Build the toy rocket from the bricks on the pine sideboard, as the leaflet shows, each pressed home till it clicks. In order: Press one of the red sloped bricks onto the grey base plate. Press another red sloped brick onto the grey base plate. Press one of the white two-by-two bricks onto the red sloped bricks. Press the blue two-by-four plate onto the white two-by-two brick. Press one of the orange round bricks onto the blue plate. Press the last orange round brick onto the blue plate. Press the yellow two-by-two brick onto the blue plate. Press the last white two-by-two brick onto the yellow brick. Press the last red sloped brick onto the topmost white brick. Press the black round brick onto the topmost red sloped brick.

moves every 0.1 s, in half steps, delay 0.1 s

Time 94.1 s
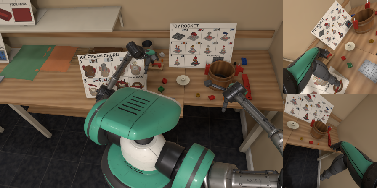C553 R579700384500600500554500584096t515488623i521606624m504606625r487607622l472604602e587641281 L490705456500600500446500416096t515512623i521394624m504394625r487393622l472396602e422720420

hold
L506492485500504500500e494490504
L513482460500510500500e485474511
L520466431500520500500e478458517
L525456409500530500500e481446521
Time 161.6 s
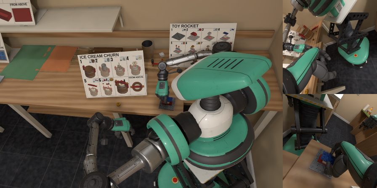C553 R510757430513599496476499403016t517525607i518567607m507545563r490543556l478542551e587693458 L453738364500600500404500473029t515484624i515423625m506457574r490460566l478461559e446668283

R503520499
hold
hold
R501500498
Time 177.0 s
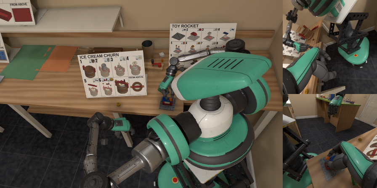C553 R514750428523587456415496448002t517535624i518560625m506545562r490543556l478542551e603692459 L453738364500600500404500473029t515484624i515423625m506457574r490460566l478461559e446668283

R500496500
R500494500
R502494501
Rt504518494
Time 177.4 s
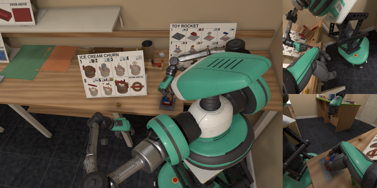C553 R514749428523587456415497448002t513535624i518559625m506545562r490543556l478542551e603691459 L453738364500600500404500473029t515484624i515423625m506457574r490460566l478461559e446668283

hold
hold
Rt506518493
hold
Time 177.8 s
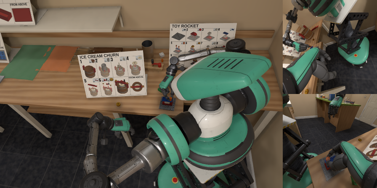C553 R515749428523587456415496448002t512535624i518559625m506545562r490543556l478542551e604691459 L453738364500600500404500473029t515484624i515423625m506457574r490460566l478461559e446668283

hold
R501498498506500496500e495484502
R501498496510500491500t506518494i501481492
R500498494513500490500
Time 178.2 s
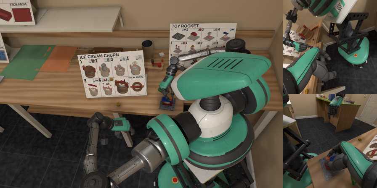C553 R515749428524587457415498448002t514535624i518559625m506545562r490543556l478542551e603690459 L453738364500600500404500473029t515484624i515423625m506457574r490460566l478461559e446668283

R500498494513500490500
hold
hold
hold
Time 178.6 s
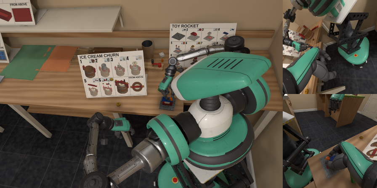C553 R515748428530588464415507448003t517534624i516559625m506545562r490543556l478542551e601687459 L453738364500600500404500473029t515484624i515423625m506457574r490460566l478461559e446668283

Rt501519493i503482493
hold
hold
R502502501493500512500t500517494i503483493
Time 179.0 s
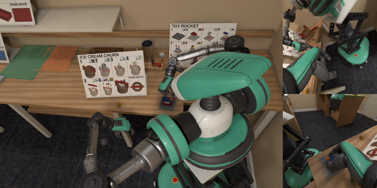C553 R515749428530588464415507448003t517534624i516559625m506545562r490543556l478542551e601687459 L453738364500600500404500473029t515484624i515423625m506457574r490460566l478461559e446668283

R504504501486500525500t500516495i503484494
R504508501488502521500
R502508501t501515495i503486495
R500504500i502486495
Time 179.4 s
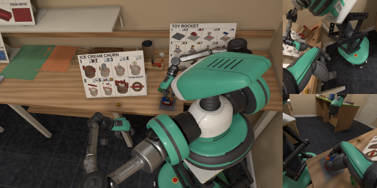C553 R515749428519589458414494448003t516534624i516559625m506545562r490543556l478542551e606691458 L453738364500600500404500473029t515484624i515423625m506457574r490460566l478461559e446668283

R501502503t501514495
R499500502
R497500501
R496500499
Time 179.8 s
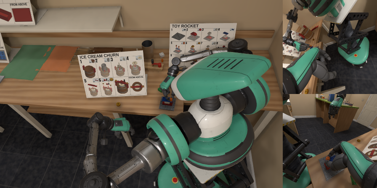C553 R515750428519589458414494449003t516534624i516559625m506545562r490543556l478542551e606691458 L453738364500600500404500473029t515484624i515423625m506457574r490460566l478461559e446668283

R498500495
R500500494t500514495i502487495
R503502497t500514496
R506502502
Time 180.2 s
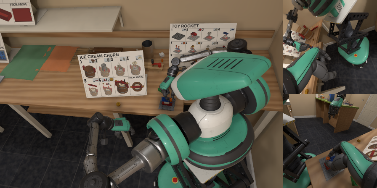C553 R514750427519589458414494449003t516534624i516559625m506545562r490543556l478542551e606692458 L453738364500600500404500473029t515484624i515423625m506457574r490460566l478461559e446668283

R505500504
R500502504
R495502502
R496502500
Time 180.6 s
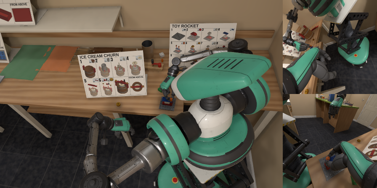C553 R515750428519589458414494449003t516534624i516559625m506545562r490543556l478542551e606692458 L453738364500600500404500473029t515484624i515423625m506457574r490460566l478461559e446668283

R499504497
R501506496
hold
R501504498
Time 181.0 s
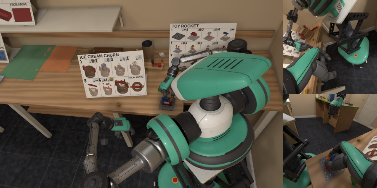C553 R515750428519589458414494449003t516534624i516559625m506545562r490543556l478542551e606692458 L453738364500600500404500473029t515484624i515423625m506457574r490460566l478461559e446668283

hold
R501502498
R500498500e497492501
hold
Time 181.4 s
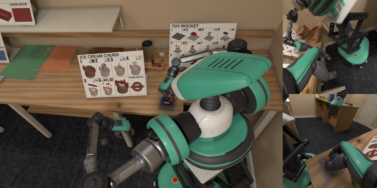C553 R515751428519589458414494449003t516534624i516559625m506545562r490543556l478542551e606692458 L453738364500600500404500473029t515484624i515423625m506457574r490460566l478461559e446668283

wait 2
Rt500507498i501493498
Rt501500500i500499500
Rt500499500i500501500
Rt500499500i500501500
Rt500498500i500502500
Rt500497500i500503500
Rt500496500i500503500
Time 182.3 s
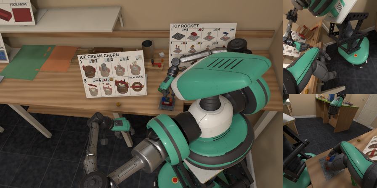C553 R515750428519589458414494449007t516531625i516562625m506545562r490543556l478542551e606691458 L453738364500600500404500473029t515484624i515423625m506457574r490460566l478461559e446668283

Rm500499504r500500503l500499503
Rt499498500i499502500r500499504
Rm500499508r501497504l501498506
Rm500500505r500499505
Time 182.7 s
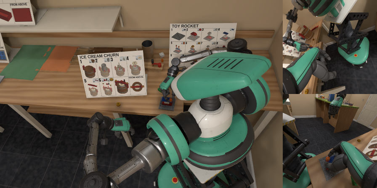C553 R515750428519589458414494449012t516528625i515565625m506544566r490542559l478541554e606691458 L453738364500600500404500473029t515484624i515423625m506457574r490460566l478461559e446668283

Rm500500503r500499505l500500503
R501488498504500501500m500500502r500500504l500500502
R501472498511500504500m500500502
R503464497520500510500m500500502
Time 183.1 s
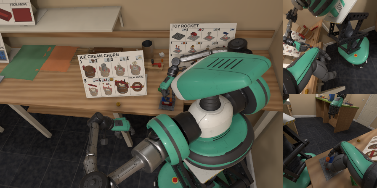C553 R515749428518589459414494449012t515528625i515566625m507543571r490540565l478540558e606691458 L453738364500600500404500473029t515484624i515423625m506457574r490460566l478461559e446668283

R505468498529502513500m500500502r500500501l501500501
R510480497533502515500m500500502
R513488499535502516500
R517496500533500515500m500501502e538472491
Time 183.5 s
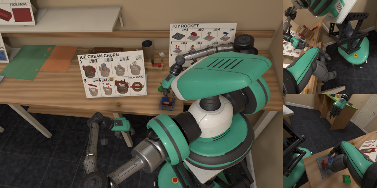C553 R516744428509597478414497449012t515528625i515566625m507543573r490540566l479539559e612685458 L453738364500600500404500473029t515484624i515423625m506457574r490460566l478461559e446668283

R517498500527500513500
R514500501522500509500
R512500502517500507500
R510504502511500504500
